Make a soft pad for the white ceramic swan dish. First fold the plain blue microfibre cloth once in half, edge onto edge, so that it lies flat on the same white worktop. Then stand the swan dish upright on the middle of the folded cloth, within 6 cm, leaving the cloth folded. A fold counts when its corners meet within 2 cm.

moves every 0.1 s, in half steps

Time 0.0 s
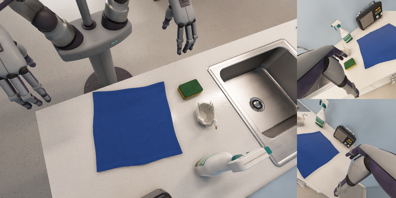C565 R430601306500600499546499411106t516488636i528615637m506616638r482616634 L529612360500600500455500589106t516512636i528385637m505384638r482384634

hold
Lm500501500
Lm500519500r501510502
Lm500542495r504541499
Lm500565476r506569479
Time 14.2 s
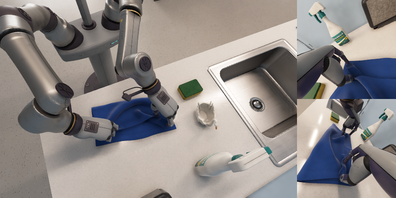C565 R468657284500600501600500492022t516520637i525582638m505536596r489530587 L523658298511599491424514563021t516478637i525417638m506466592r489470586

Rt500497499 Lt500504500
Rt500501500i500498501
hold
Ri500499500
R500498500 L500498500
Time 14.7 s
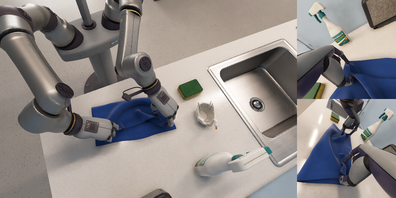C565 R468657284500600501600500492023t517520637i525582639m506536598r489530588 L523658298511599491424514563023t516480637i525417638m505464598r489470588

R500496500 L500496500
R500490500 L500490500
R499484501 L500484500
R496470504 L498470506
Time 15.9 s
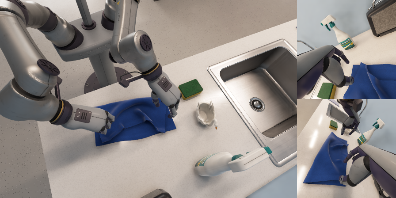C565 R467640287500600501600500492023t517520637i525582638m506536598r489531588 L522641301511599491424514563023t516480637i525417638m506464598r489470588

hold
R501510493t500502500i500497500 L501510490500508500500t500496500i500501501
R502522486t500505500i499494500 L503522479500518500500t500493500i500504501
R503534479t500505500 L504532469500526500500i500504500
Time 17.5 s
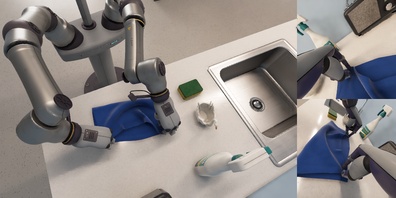C565 R468658278500600501600500492000t517537638i523558639m506537599r489531588 L523660287507599488450514585000t517461637i523443638m505463599r489470588

Rt500508499i500492498 Lt499495500i499504500
Rt500508499 Lt499494500i500504500
hold
Rt499508499 L503504500t499492499i500503499
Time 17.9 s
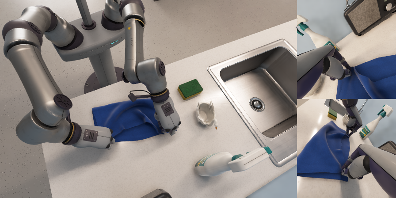C565 R468659277500600501600500492000t517540638i523553638m506537599r489531588 L523659287507599488450514585000t517459638i523446638m505463599r489470588

R497502497t499509499 L509504502t499491499
R494502498t499510499 L514504505t499490499
R490502496t499511498i499496499 L520502507t499490497i499506498
R487502494t501520493i499484493m500498496r500499497 L525502508t500479492i498519492m500502495r500501496
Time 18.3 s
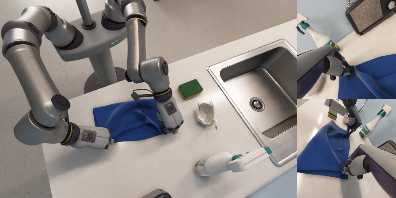C565 R467659277500600501600500492000t518543639i523555638m505537599r489530588 L527659288507599488450514585000t518456639i523445638m505463599r489470588

R487502494t502530486i498472485m500498495r500498495 L529502510t502469485i498530484r500502495
R487502494t503535483i498468481 L529502510t502466484i497532482m500502495
R487502494t503533484m500498495r500499495 L530502511m500502495r500501495
R487502494m500498495r500499495 L526500510m500502495r500501495
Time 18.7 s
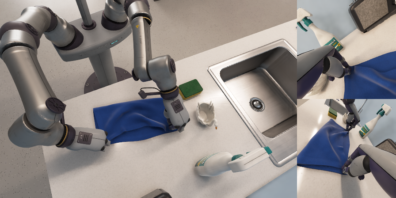C565 R464659276500600501600500492000t515546637i522553637m506537597r489529582 L533660291507599488450514585000t516455638i522448637m505463597r489472582

R488500495r500499495 L525502508r500501495
R490500496m500498495r500499495 L519502506m500502495r500501495
R494502498r500499495 L514502505r500501495
R496502499r500499495 L509502502r500501495
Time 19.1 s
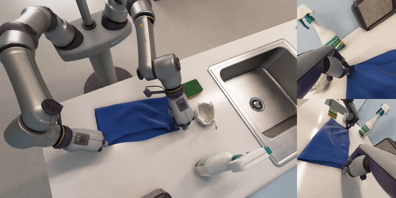C565 R462659275500600501600500492000t515546637i522552637m506537596r489527576 L536660292507599488450514585000t515455638i522448637m505463596r489473575

R499502499i498470483m500498495r500500495 Lr500500495
Lm500502495
Rr500501497 Lr500499497
hold
Rm500498495
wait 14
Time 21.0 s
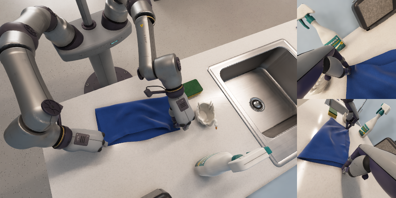C565 R462659275500600501600500492000t515545637i522552637m506537596r489528571 L537660292507599488450514585000t515455638i522448637m506463596r489472570

R503490500
R509480502
R523478504
R537486506
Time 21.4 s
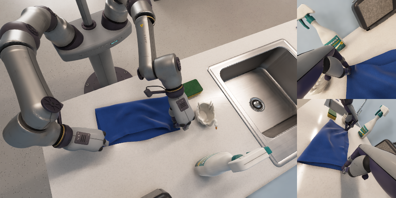C565 R464656275500600501600500492000t515545637i522552637m505537596r489528571 L537660292507599488450514585000t515455638i522448637m506463596r489472570

R543498506
R539510505t501502499i500503501r500500503
R524516503r500501509
R511520502t501502499m500498497r500501512
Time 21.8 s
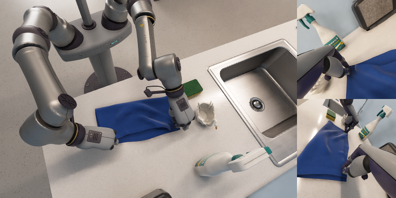C565 R472657276500600501600500492000t516545637i523556638m505537596r489528574 L537660292507599488450514585000t515455638i522448637m506463596r489472570

R503514500t504534485i497467481m500498497
Rm500498495r500500499
Rr500499495
hold
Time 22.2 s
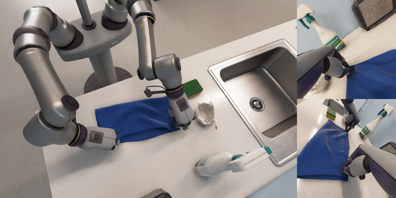C565 R472659277500600501600500492000t515547637i523553637m506537595r489529579 L537660292507599488450514585000t515455638i522448637m506463596r489472570

Rm500498495r500499495
Rr500499495
Rr500500495
Rr500500496
